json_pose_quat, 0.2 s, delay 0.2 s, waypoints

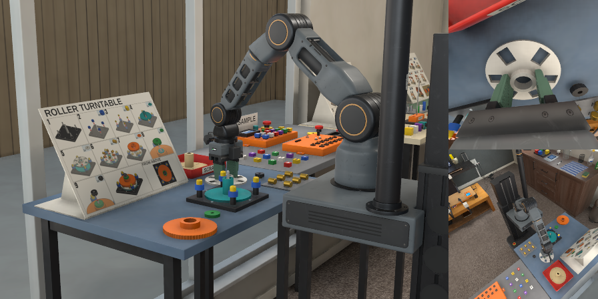R 529 -95 21, -1 0 -100, -20 -98 0, 42. Base. Camera -470 1409 496, 54 -81 -22, -83 -56 0
{"arm": {"position": [0.529, -0.095, 0.021], "rotation": [0.001, 0.995, -0.103, -0.004], "gripper": 0.042}, "base": [0.000, 0.000, 0.000]}

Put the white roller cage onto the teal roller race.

{"arm": {"position": [0.529, -0.094, 0.041], "rotation": [0.001, 0.995, -0.100, -0.003], "gripper": 0.033}, "base": [0.000, 0.000, 0.001]}
